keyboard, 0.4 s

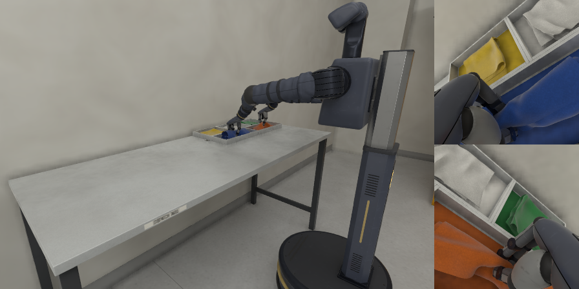R 332 365 1747, -1 100 1, -73 -1 69, 0, tips 18 34 125, 26 48 125, 5 47 125, -10 43 56, -22 42 51. L 110 388 1507, 0 100 -1, 78 0 -63, 4, tips 13 -31 124, 17 -52 126, 5 -48 125, -10 -43 56, -22 -42 51. Base. Camera 1211, 0 29 96, 100 0 0

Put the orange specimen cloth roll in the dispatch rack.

R> r7 L> f1 w1 z20 thumb -2 30 10 index 4 -33 6 middle 1 -30 6 ring 1 2 7 little 0 1 5
